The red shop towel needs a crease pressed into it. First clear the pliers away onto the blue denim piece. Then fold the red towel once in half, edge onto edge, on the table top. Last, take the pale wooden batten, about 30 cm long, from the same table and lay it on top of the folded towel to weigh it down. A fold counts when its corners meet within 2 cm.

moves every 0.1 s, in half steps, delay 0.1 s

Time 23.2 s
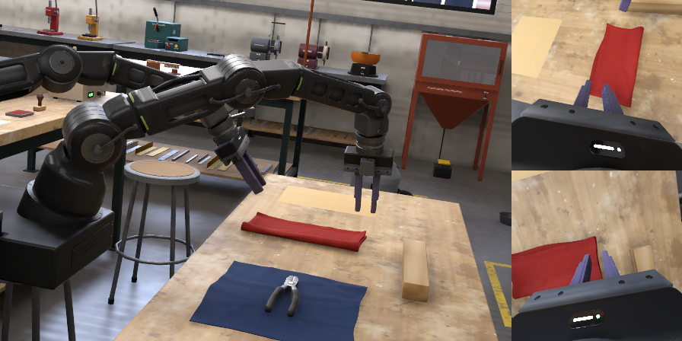C512 R579607663512597521597493476026e494533613 L514606683561579508484522404026e393542649

R528500427509496495540 L433488539486502500500
R535502416511494492500 L427486544484504500500
R535502415511494492500 L425486545482504500500
R535504415511496492500 L425486543482504502500
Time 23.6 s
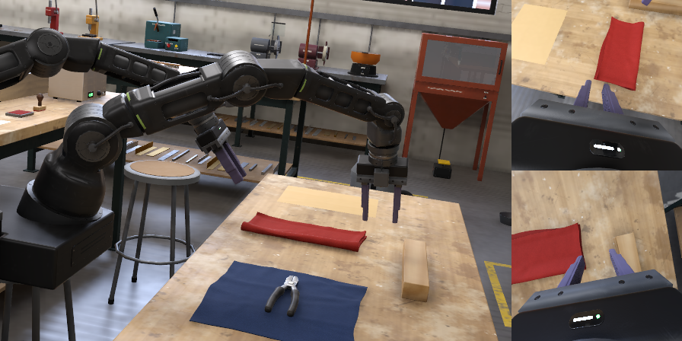C512 R587608645516595528597490479065e496531601 L498603693561579497482510402026e379534662

R537506414511496492500 L427486542484504502500
R533508419507496495500 L442488532488502500500
R530512423504498497500 L460494520490502501500
R528516427502500498500 L479496511
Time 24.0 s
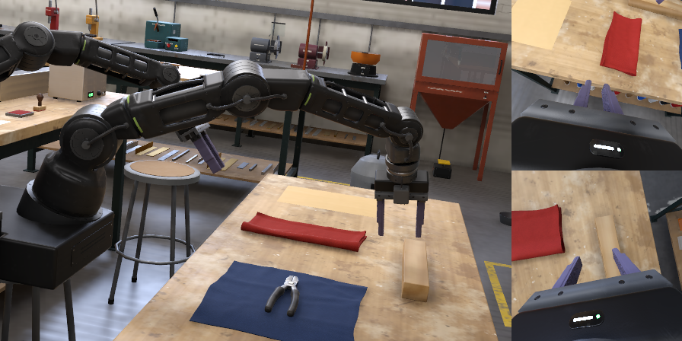C512 R595610627518592534597487481069e499537592 L485601701560579489480501402026e370533669

R527518432
R519514447
R510510466
R504504483
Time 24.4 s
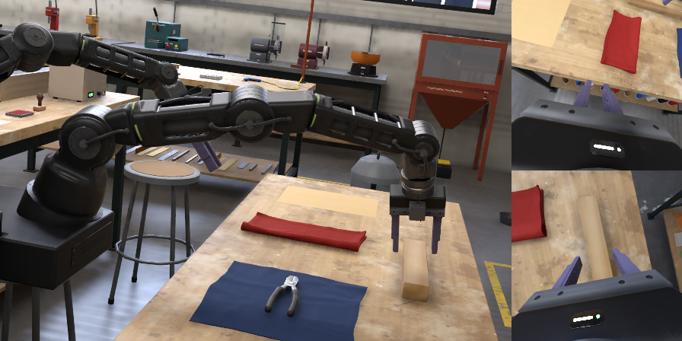C512 R600614616519592534597487481069e502547589 L485601701560579488480500402026e370534670

R499498494
hold
hold
R496498499 L509502493500494498474
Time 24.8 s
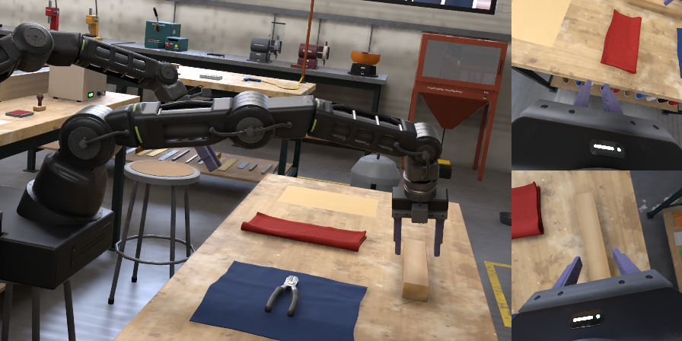C512 R600614615519592534597487481069e502548589 L485601702560579488480500402026e370534670

L524510487500488498500
L545520478502478498500
L561528472504470497500
L568532466504466497500
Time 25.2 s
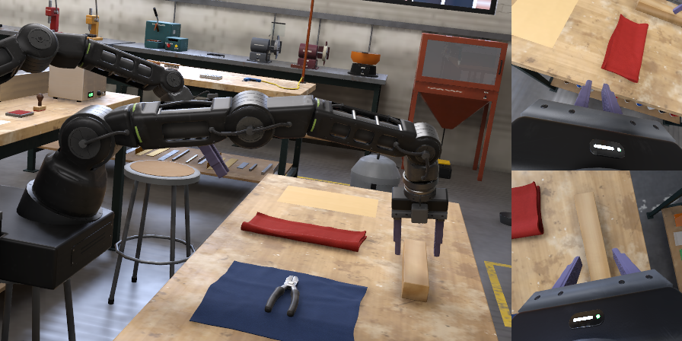C512 R600614615519592534597487481069e502548589 L493604698562579495492500400020e374534667

L572532466504464497500
L572534466503462495500
L570534466503464495500
L559532472504470497500
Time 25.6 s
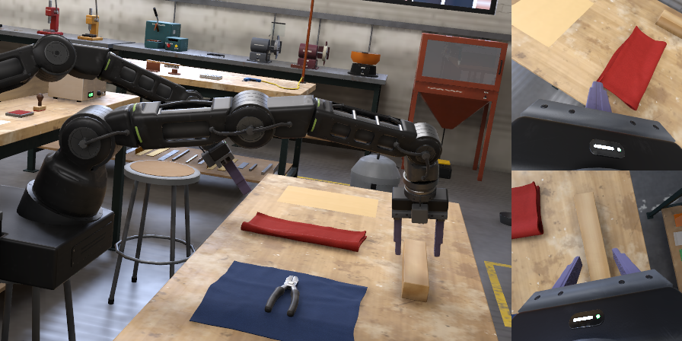C512 R600614615519592534597487481069e502548589 L511614691562577515522502402000e392539650

L546532480504476497500
L525534491504486497500
L506536501
L498526512
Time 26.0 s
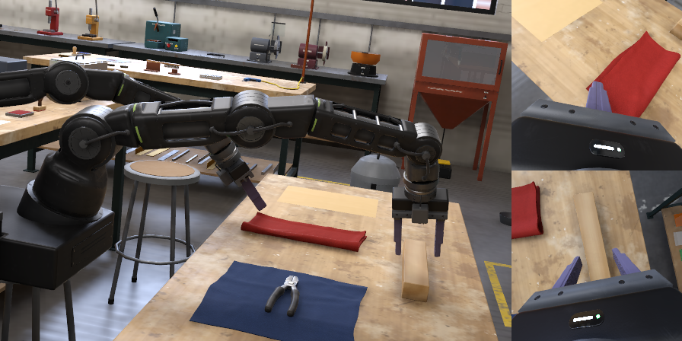C512 R600614615519592534597487481069e502548589 L517621689560577523533503406000e399550643

L494516517
L496508515
L495508509
hold
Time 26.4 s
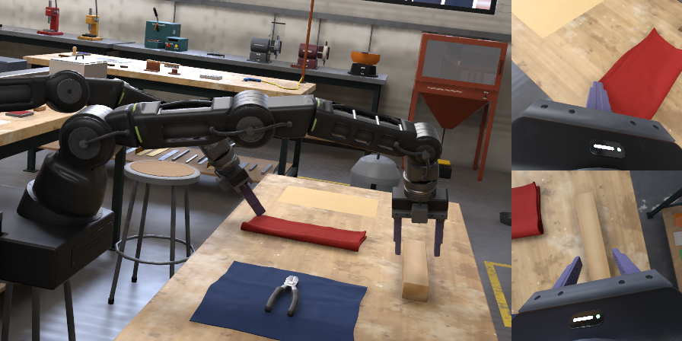C512 R600614615519592534597487481069e502548589 L517624692560576523533503406000e399553645

hold
L496500499
L496496499
L496482499
L494466499
L486454502500508500500
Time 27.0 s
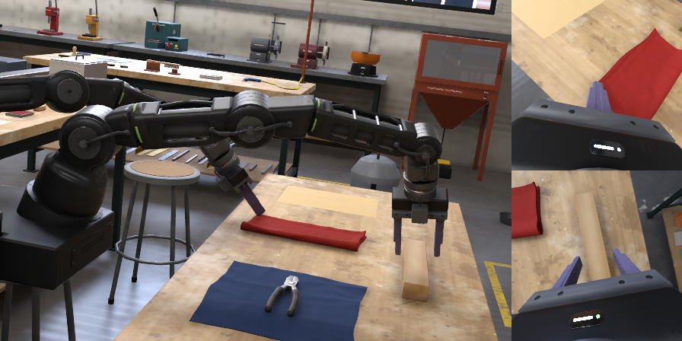C512 R600614615519592534597487481069e502548589 L517622692560576524533503406000e398551645

L475450506498516500540
L459454514498526502500
L448458515498534502500
L444458516496536503500
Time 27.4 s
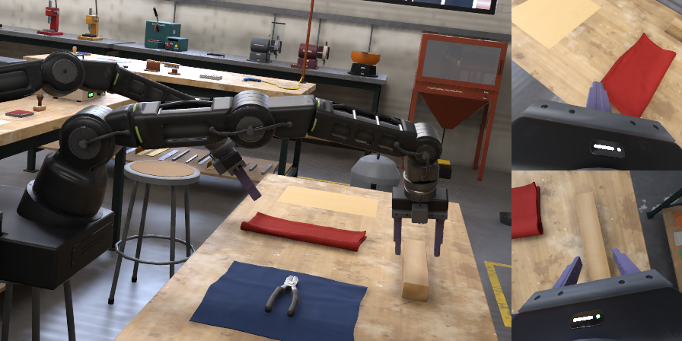C512 R600614615519592534597487481069e502548589 L512614694562577516522503402000e393543651

L444458516496536503500
L446460516496538503500
L448462515496536503500
L457470512498526500500
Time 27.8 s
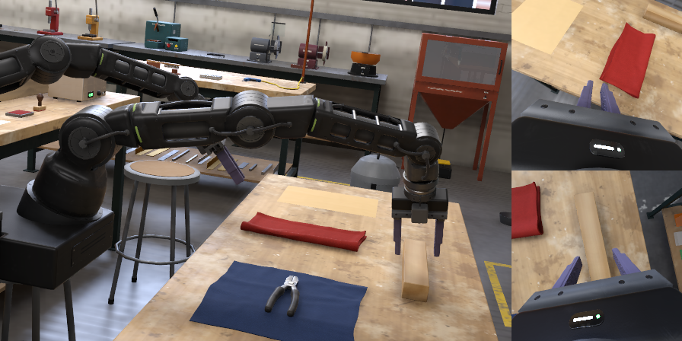C512 R600614615519592534597487481069e502548589 L499604698562578495491501400028e381540664

L471482506498516500500
L484490500498510502500
L494496499
L498498498500500500500
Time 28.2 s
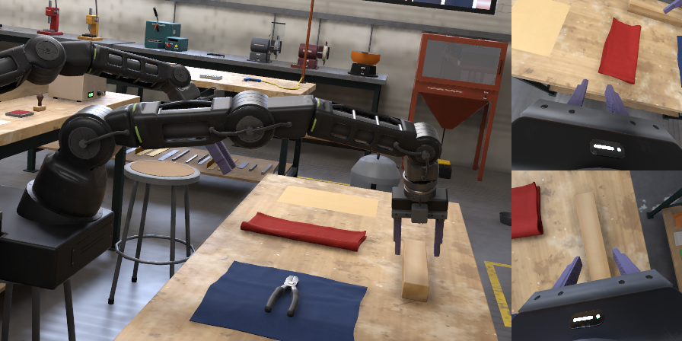C512 R600614615519592534597487481069e502548589 L494601700561579487480500402040e379541666

hold
L496498499
hold
hold
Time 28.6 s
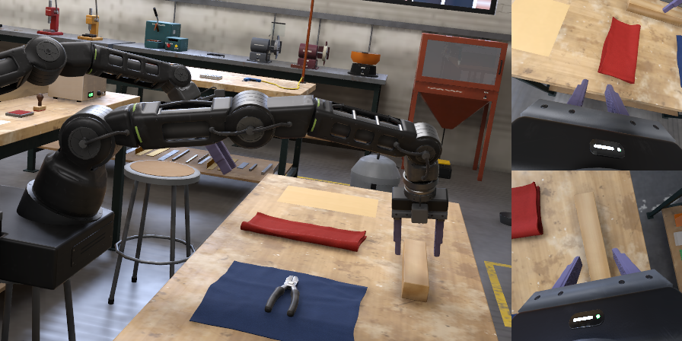C512 R600614615519592534597487481069e502548589 L494601699561578488480500402040e379540666

R498504502506500499500
R499512504510500499500
R498532502
R496546501
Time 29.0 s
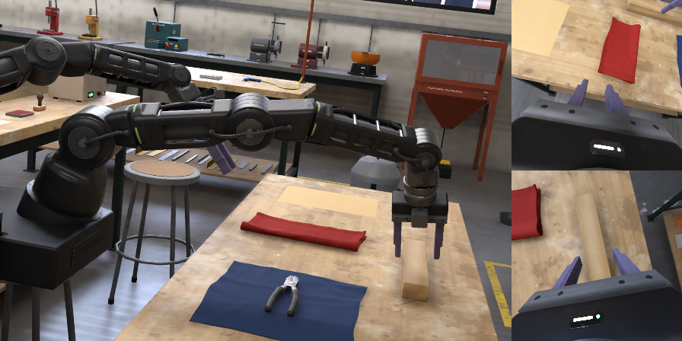C512 R601618616519590538597487481069e503550588 L494601699561578488480500402040e379540666

R496542501
R496526499500500500500
R496512499
hold
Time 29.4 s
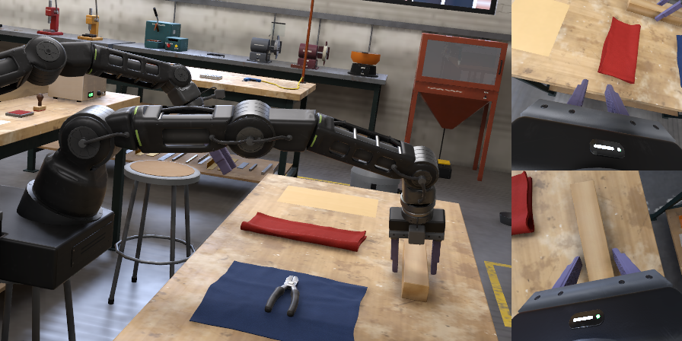C512 R601625616519591538597488481069e503553588 L494601699561579488480500402040e379540666

hold
R496498499500500500460
R496498499500500500460
R496498499500500500460
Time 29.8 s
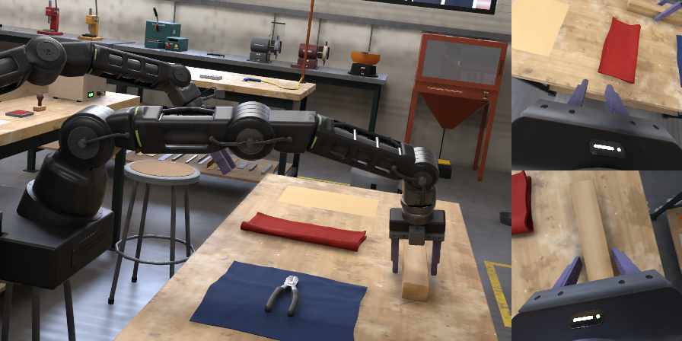C512 R601625616519591538597488481069e503553588 L494601699561579488480500402040e379540666

R496496499500500500460
R496498499500500500460
R496498499500500500490
R496498499500500500490
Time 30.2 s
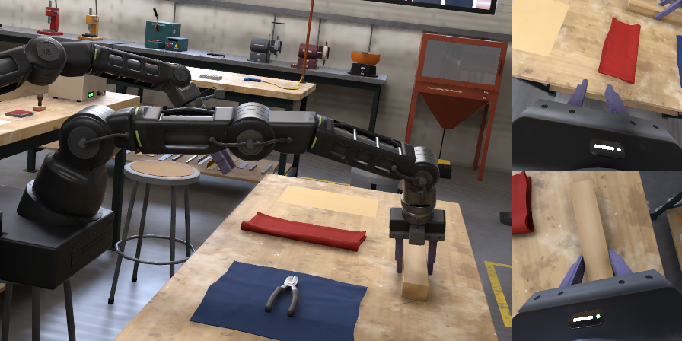C512 R601625616519591538597488480052e503554588 L494601699561578488480500402040e379540666

R496500499500500498490
hold
hold
hold
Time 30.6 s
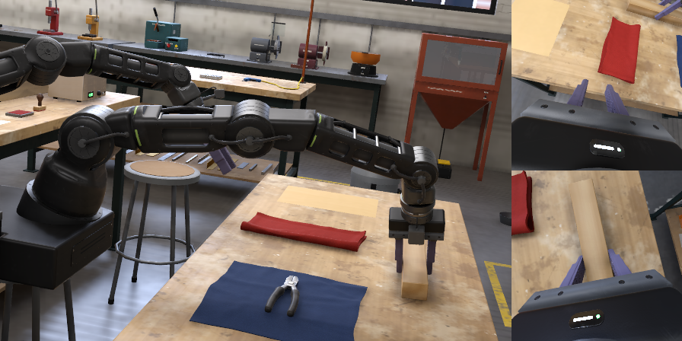C512 R600625616519591538597488480050e503552588 L494601700561578488480500402040e379540666

R498500498500500500490
R498500498500500500490
R498500498500500500490
hold
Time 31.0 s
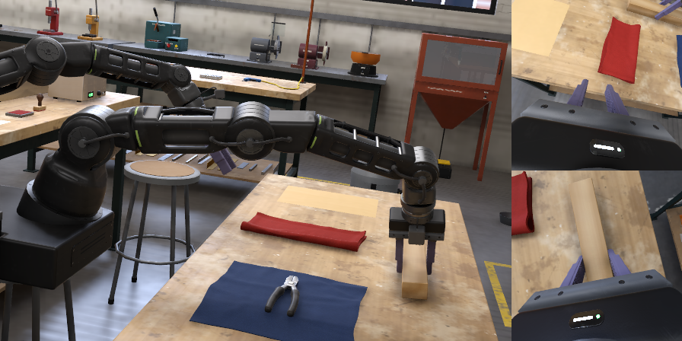C512 R600625616519591538597488480050e503554588 L494601699561579488480500402040e379540666

hold
R498492498
R498484498
R496472501500506498500
R492464503502514500500
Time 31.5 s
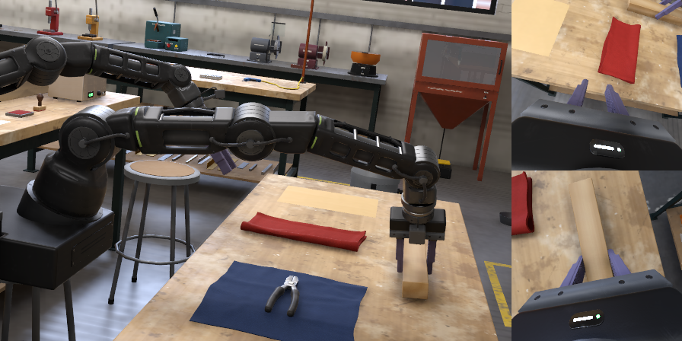C512 R601624616518591538597488480050e503554588 L494601699561579488480500402040e379540666

R488452504502522500500
R483448508502530500500
R472456520502534502500
R462474529504534501500
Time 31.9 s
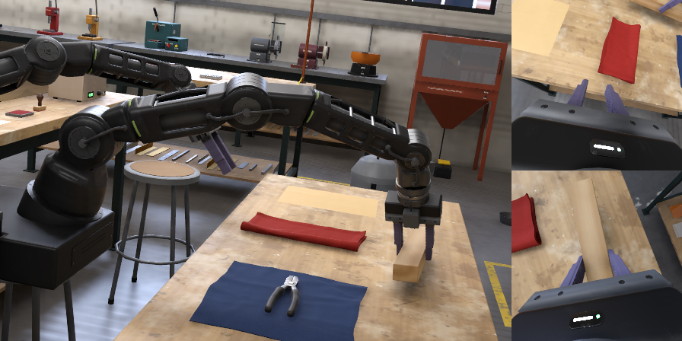C512 R598614618526590534591488461050e497532588 L494601699561579488480500402040e379540666

R455486537504534501500
R449492539502534502500
R449494539502534502500
R449494537503534504500
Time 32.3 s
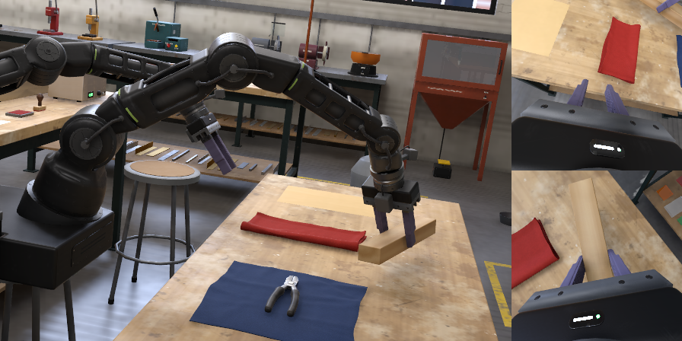C512 R589612627534590528577490437050e487517592 L494601699561579488480500402040e379540666

R449494537503534504500
R449496539502534502500
R449496539504534501500
R449494539504534501500
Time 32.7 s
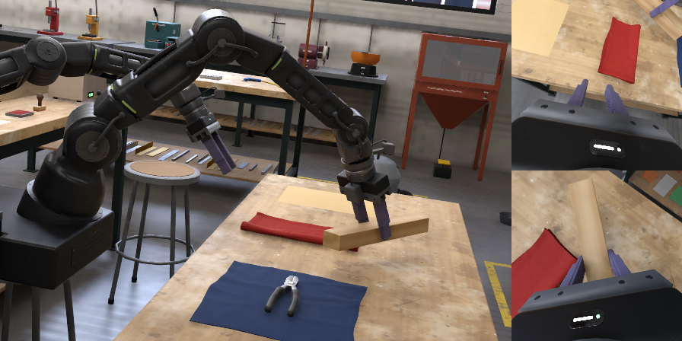C512 R579612634539590521561493421050e481511597 L494601699561579488480500402040e379540666

R449494537502534502500
R449496539502536502500
R449496539502536502500e481490523
R447494540502536502500e483492521
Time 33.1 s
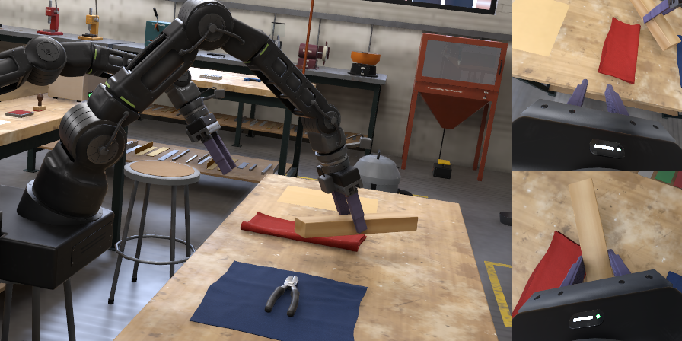C512 R567612644543590511534495406050e473505604 L494601700561579488480500402040e379540666

R447496538504536501500e483492526
R447496540504536501500
R447496538502536502500
R447496538502534502500
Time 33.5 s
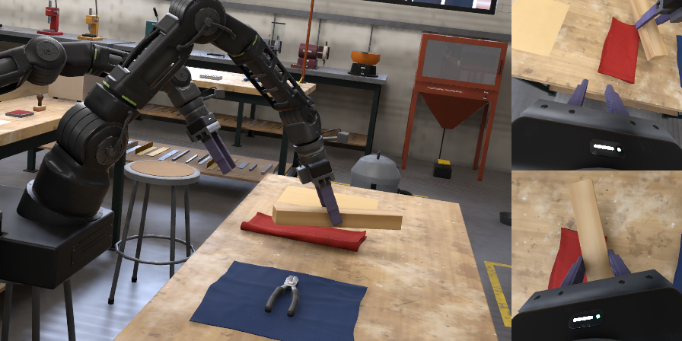C512 R556612653543590501507498400050e469503610 L494601700561579488480500402040e379540666

R447496538504534501500
R449498537504534501500
R456510532502530502500
R467524525502522502500
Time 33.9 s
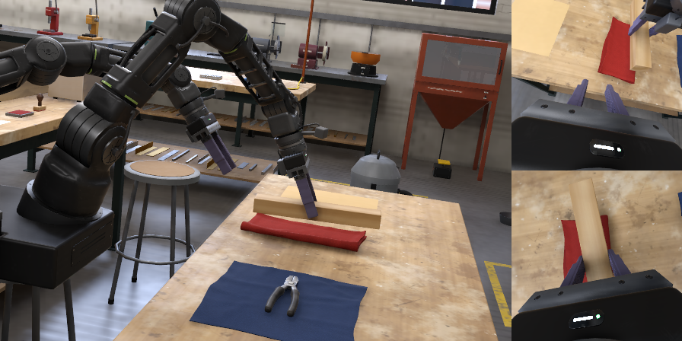C512 R546612660541591493484500401050e467504615 L494601699561579488480500402040e379540666

R482536513502510500500
R492542501
R495532497500500500500
R498518498
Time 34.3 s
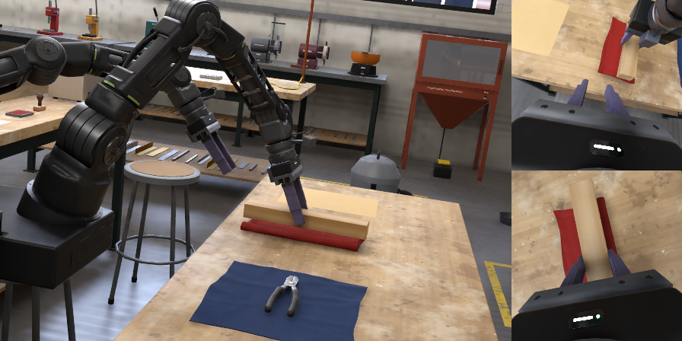C512 R542620664540591489474500403050e468507621 L494601700561579488480500402040e379540666

R498506500
hold
hold
R498498498500500500522
hold
